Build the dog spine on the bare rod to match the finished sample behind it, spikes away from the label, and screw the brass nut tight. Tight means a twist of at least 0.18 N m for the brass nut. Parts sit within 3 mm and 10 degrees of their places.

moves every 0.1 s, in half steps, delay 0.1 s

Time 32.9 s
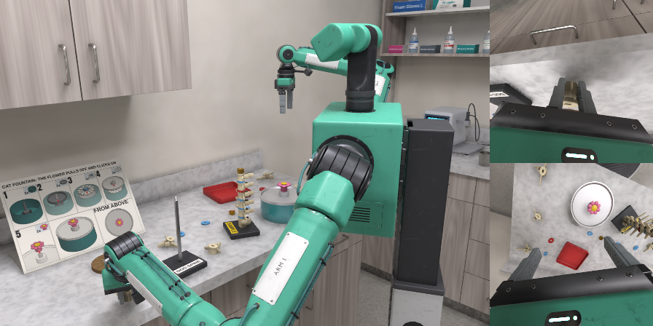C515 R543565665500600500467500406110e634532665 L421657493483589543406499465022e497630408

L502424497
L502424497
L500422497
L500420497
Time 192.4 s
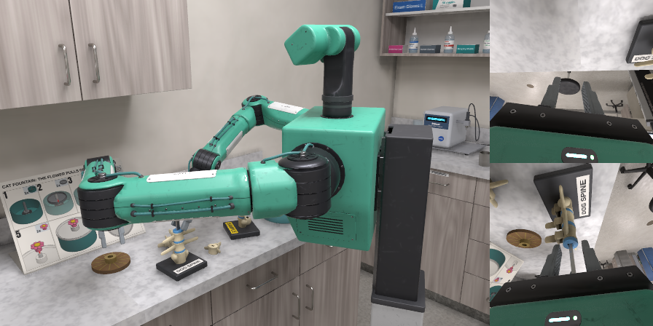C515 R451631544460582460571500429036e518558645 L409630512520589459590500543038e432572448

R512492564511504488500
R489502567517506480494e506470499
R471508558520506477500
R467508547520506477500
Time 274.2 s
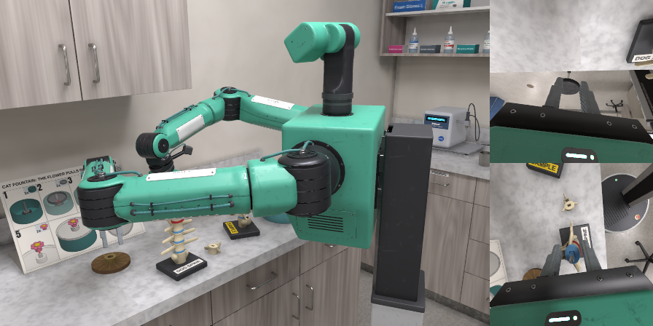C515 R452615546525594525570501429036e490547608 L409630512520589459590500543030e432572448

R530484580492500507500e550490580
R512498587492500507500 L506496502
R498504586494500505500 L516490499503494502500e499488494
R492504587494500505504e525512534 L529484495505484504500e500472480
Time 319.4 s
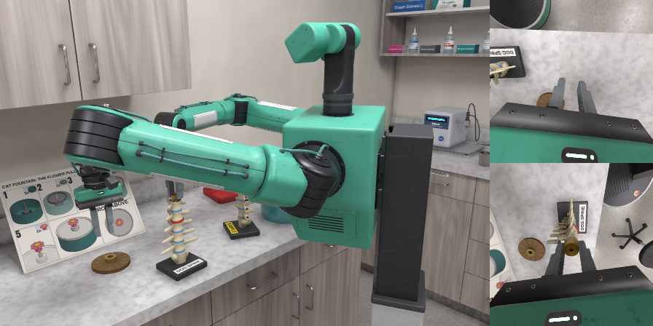C515 R449607542500600500570500429025e497555622 L407616502505600493416500446022e441534424

R503498500499582502500
R503498500499582502500
R503498502500582500500
R503498502500582500500
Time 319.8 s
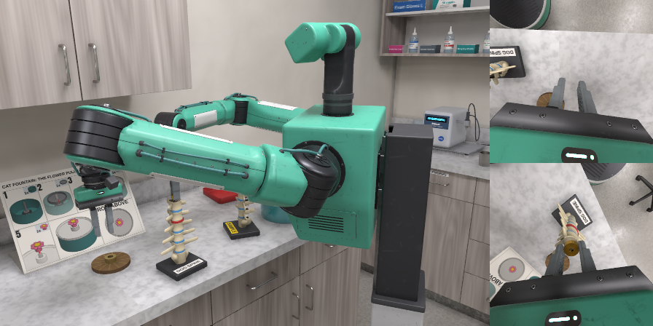C515 R448607542500600500518500402025e497555622 L407616502505600492416500446022e441534424

R502498501500582500500
R502498501500582500500
R504498501500582500500
R504498501500582500500
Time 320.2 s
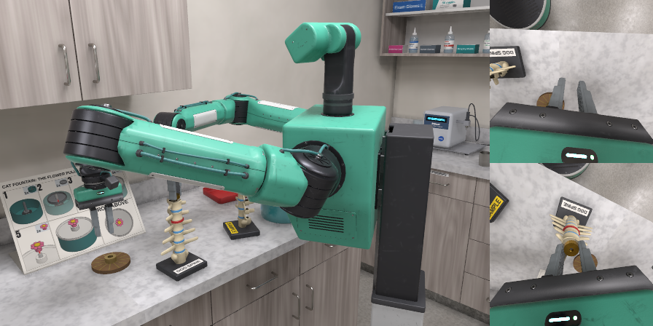C515 R448607543500600500460500409025e497554622 L407616502504600492416500446022e441534424

R504498501500582500500
R504498501500582500500
R504498501500582500500
R504498501500580500500
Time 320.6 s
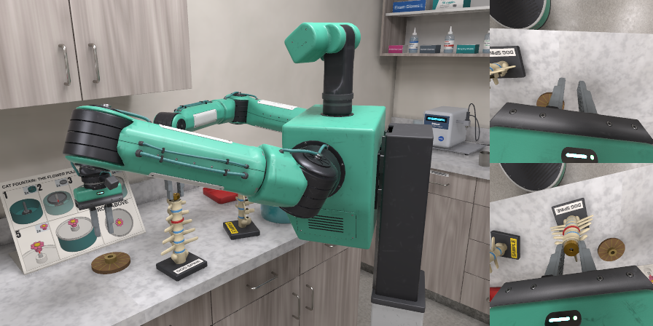C515 R448607543500600500415500447025e497553622 L407616502505600492416500446022e441534424

R504498501500580500500
R504498501500582500500
R504498501500576500500
R504498501500546500500
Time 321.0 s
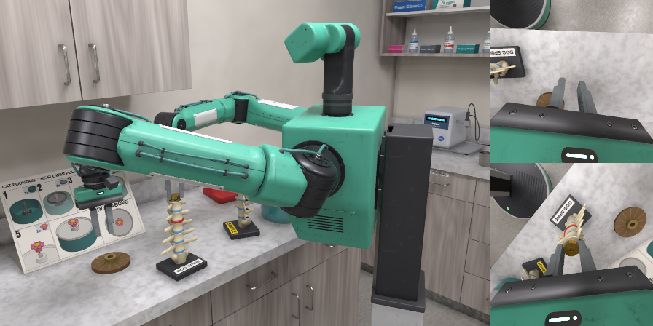C515 R448607543500600500400500502025e497553623 L407616502505600492416500446022e441534424

hold
R504498501500502500500
hold
hold
R504498501500500500514
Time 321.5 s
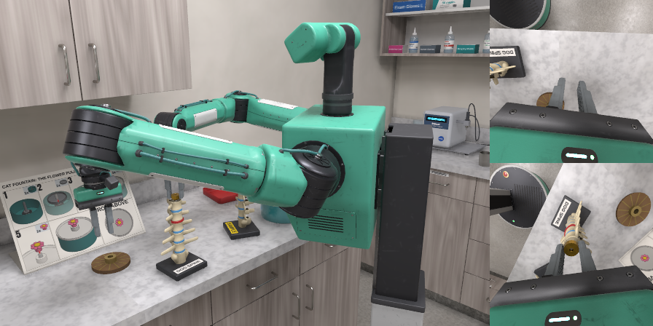C515 R448607543500600500400500509025e497552623 L407616502505600492416500446022e441534424

hold
hold
hold
hold
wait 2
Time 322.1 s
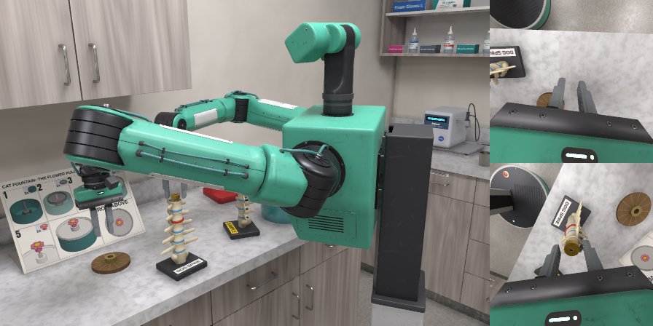C515 R448607543500600500400500509039e497553622 L407616502505600492416500446022e441534424

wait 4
R502498501500494500500
R502498501500472500500
R502498501500448500500
R504498501499438502500
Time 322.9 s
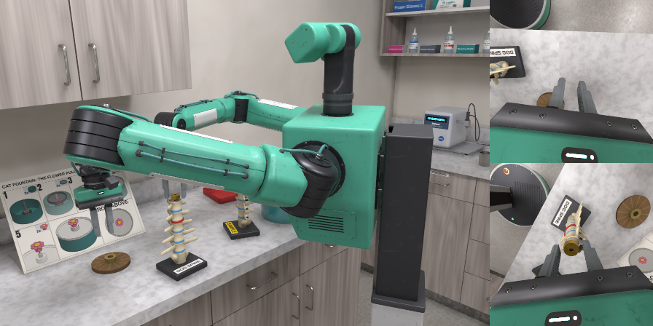C515 R448607543500600500400500496039e497553622 L407616502505600492416500446022e441534424

R504498501499436502500
R504498501500436500500
R503498502500436500500
R503500500500438500500
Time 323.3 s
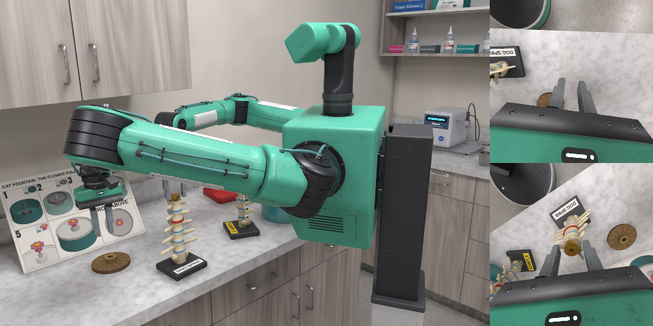C515 R448607543500600499413500451039e497556623 L407616502504600492416500446022e441534424

R503500500500438500500
R504498501500436500500
R503498502500436500500
R503498502500436500500
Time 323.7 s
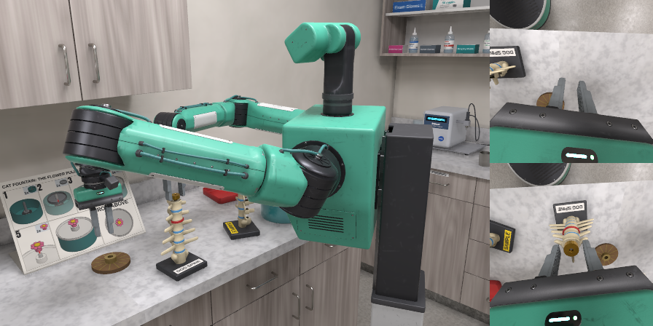C515 R448607543501600499444500417039e497558623 L407616502505600492416500446022e441534424

R503498502500436500500
R503498500500436500500
R503498500500438500500
R503498500500438500500
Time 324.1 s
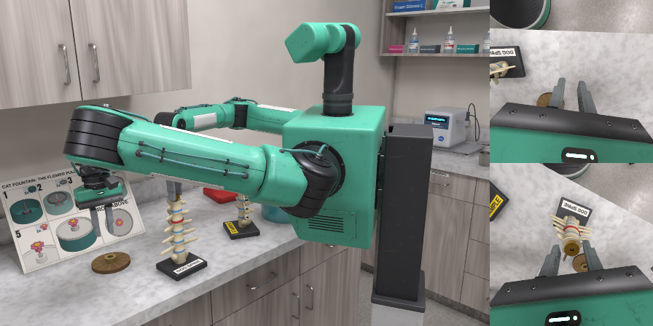C515 R448607543501600500487500401039e496559622 L407616502505600492416500446022e441534424

R504498501499436502500
R504500501499436502500
R503500502500436500500
R502498501502436501500
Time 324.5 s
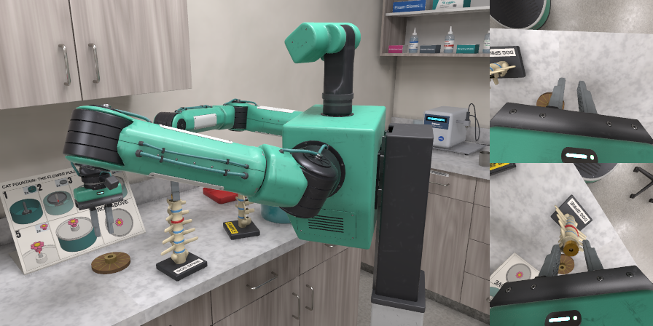C515 R449607542501600500533499406039e496561622 L407616502505600492416500446022e441534424

R503498500500438500500
R504498501500438500500
R503498502500436500500
R503498502500436500500
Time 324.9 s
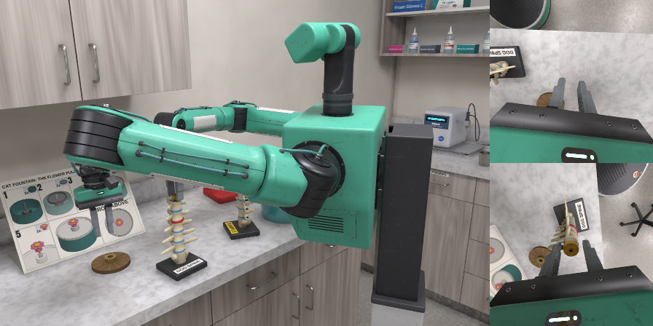C515 R449607542501600500571500430039e496562622 L407616502505600493416500446022e441534424

R503498500500436500500
R503498500500436500500
R503498500499438502500
R503498502499444502500
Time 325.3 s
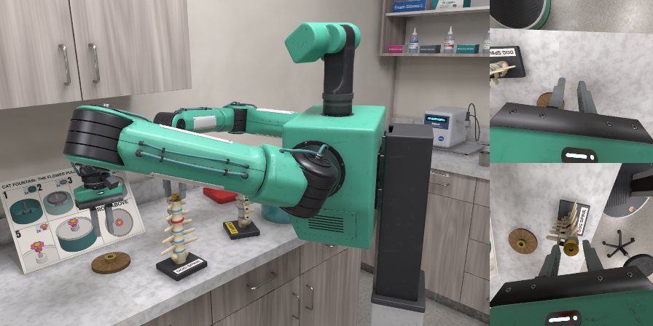C515 R449607542501600500595499470039e496563622 L407616502505600492416500446022e441534424

R503498502500466500500
R503498502500486500500
hold
R503498500
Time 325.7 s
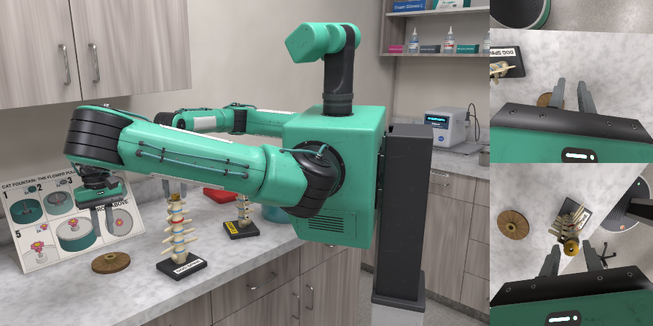C515 R449607543501600500600499491039e496564622 L407616502505600492416500446022e441534424

hold
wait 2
R503498502500502500495
hold
R503498500502500501495
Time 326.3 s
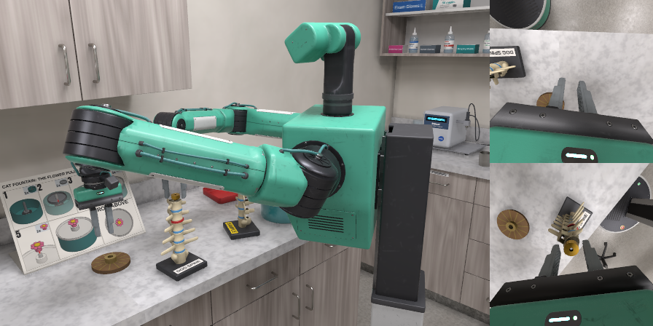C515 R449607543501600500600499490034e496564622 L407616502505600492416500446022e441534424

R503498500
R503498500500500500495
hold
R503500502500500500495
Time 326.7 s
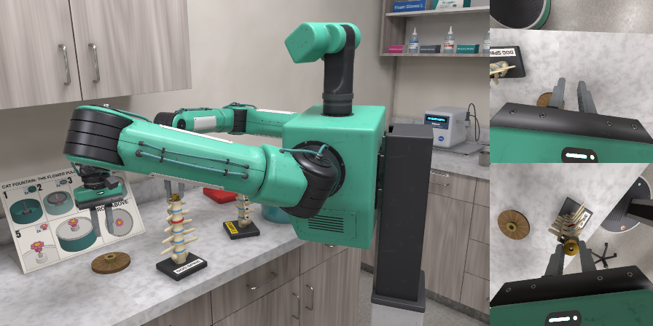C515 R449607542500600501600500491026e496564622 L407616502504600492416500446022e441534424

hold
R503500502500500500495
R503498502500500500504
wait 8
R504498501
hold
hold
hold
hold
hold
hold
hold
R504498501500506500500
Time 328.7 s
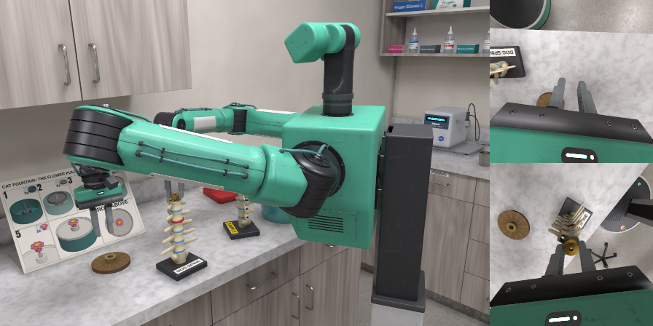C515 R449607542500600501600500491025e496564622 L407616502505600492416500446022e441534424

R504498501500528500500
R503498502500550500500
R503498502500562500500
R503498502500564500500
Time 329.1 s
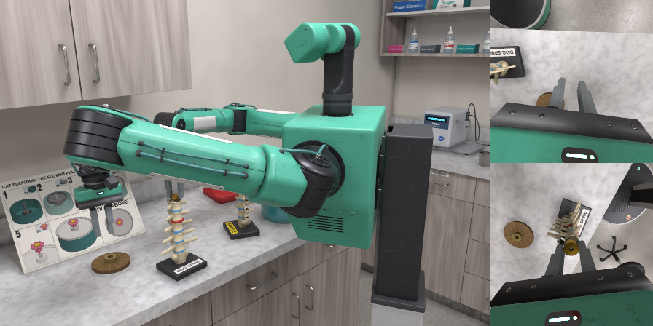C515 R449607542501600500592500461025e496564622 L407616502505600493416500446022e441534424

R503498502500564500500
R503498502500558500500
R503498502500536500500
hold
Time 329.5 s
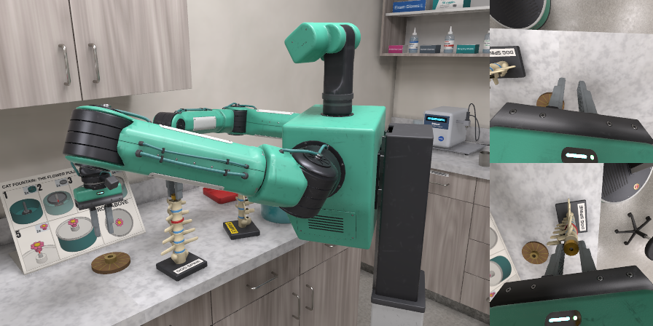C515 R449607542501600500571500429025e496564622 L407616502505600493416500446022e441534424

hold
R504498501500500500514e498526496 Le498502506
hold
hold
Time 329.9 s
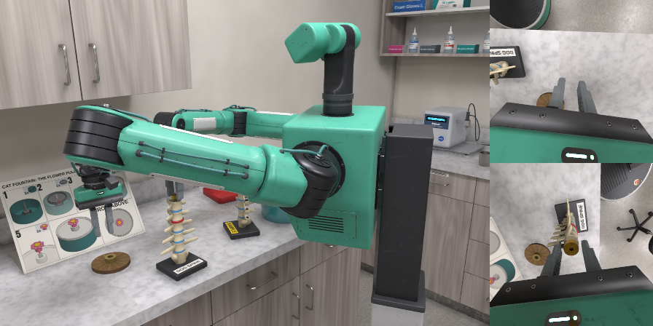C515 R449607542501600500570499429039e496567621 L407616502504600493416500446022e441534424

R502498501
hold
hold
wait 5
R503498502499500502495
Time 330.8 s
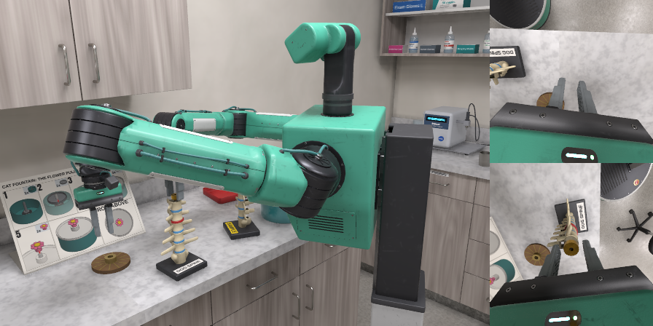C515 R449607542501600500570499429039e495567621 L407616502505600492416500446022e441534424

hold
R504498501500500500495
hold
R503498500500500500495
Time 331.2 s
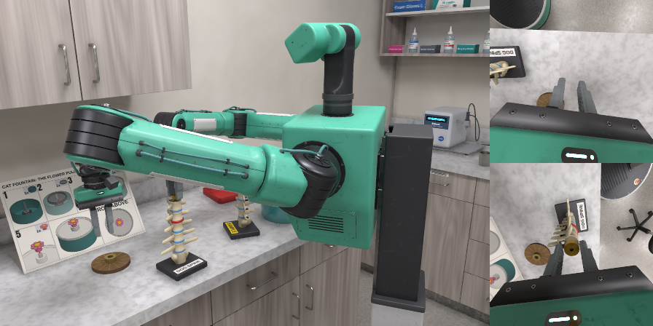C515 R449607542501600500570499429029e496567621 L407616502504600492416500446022e441534424

hold
R503498500500500500495
hold
R503498500500500500495
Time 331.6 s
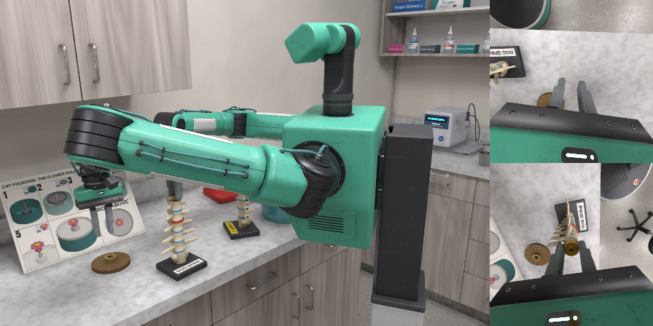C515 R449607542501600500570500429025e495567621 L407616502504600492416500446022e441534424

R503498500500500500504
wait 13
R503498500499502502500
R503498500499514502500
R502498501500526500500
R503498500500532500500
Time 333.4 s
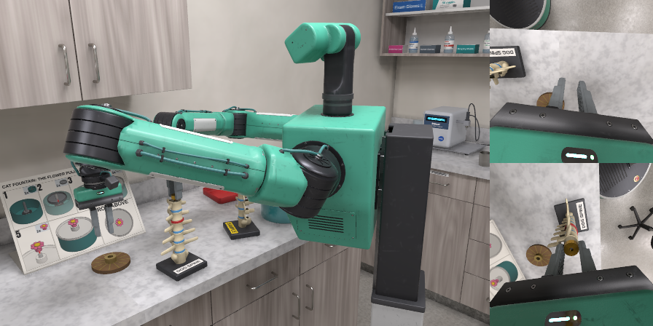C515 R449607542501600500563499423025e495567621 L407616502504600492416500446022e441534424

R503498500500532500500
R504498501500532500500
R504498501500532500500
R504498501500532500500
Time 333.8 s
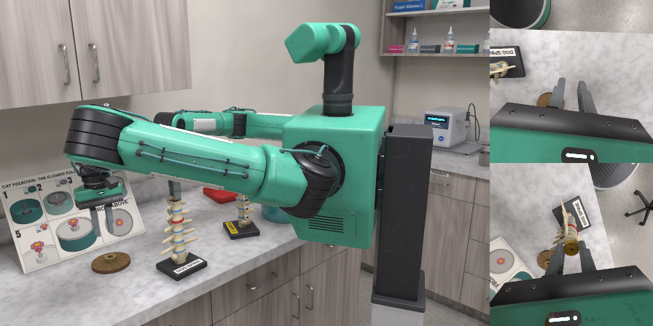C515 R448607542501600500543500410025e496568621 L407616502505600492416500446022e441534424

R504498501500532500500
R504498501500532500500
R504498501500530500500
R504498501502530501500
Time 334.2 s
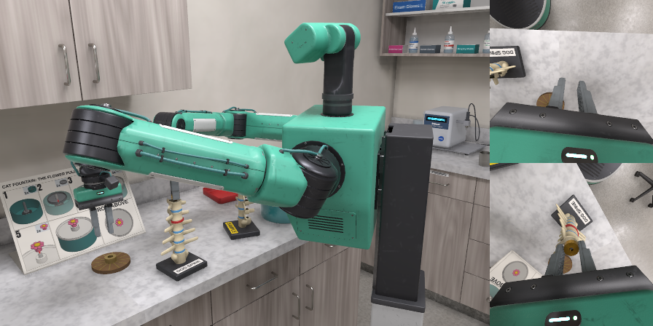C515 R448607542501600500522500402025e496568621 L407616502505600492416500446022e441534424

R504498501502532501500
R502498501500532500500
R502500501500532500500
R502500501500532500500
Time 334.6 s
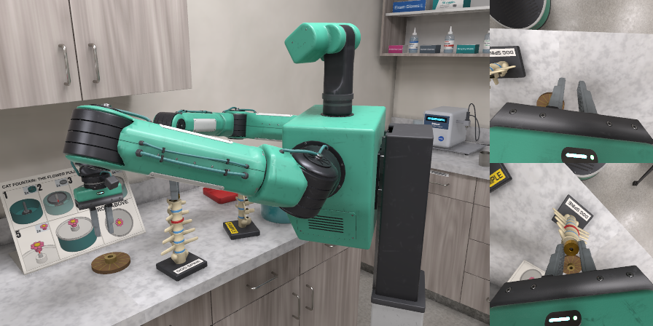C515 R448607542501600500498500400025e495568621 L407616502504600493416500446022e441534424

R504500501500532500500
R504498501500530500500
R504498501500528500500
R504498501500518500500
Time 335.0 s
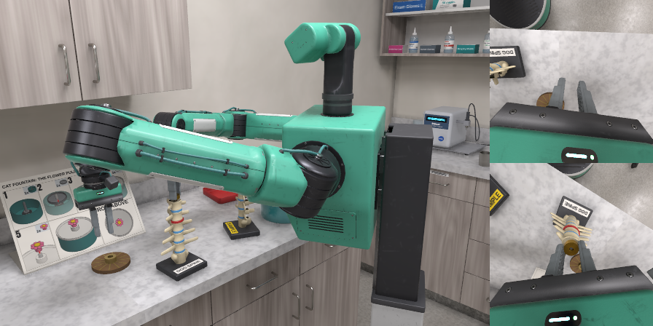C515 R448607543501600500476501403025e495568621 L407616502505600492416500446022e441534424

hold
hold
R504498501500506500500
R504498501500532500500
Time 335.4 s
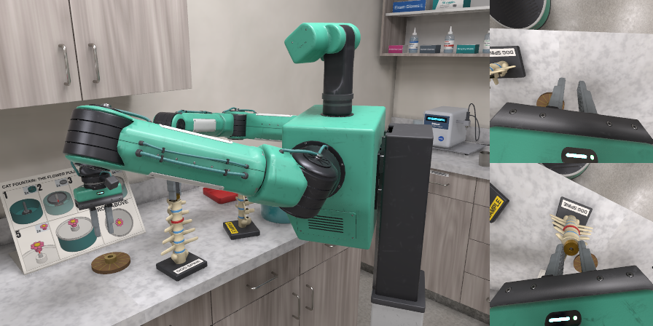C515 R448607543501600500472501404025e495568621 L407616502505600492416500446022e441534424

R504498501500560500500
R503498502500572500500
R502498501500574500500
R502498501500574500500
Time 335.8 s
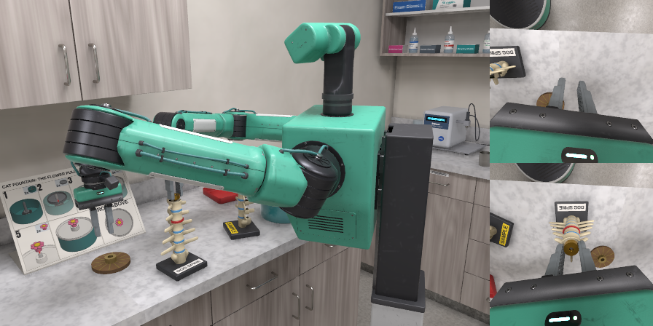C515 R448607543501600500431501428025e495569621 L407616502504600493416500446022e441534424

R502498501502574501500
R502498501502574501500
R502498501502576501500
R502498501500568500500
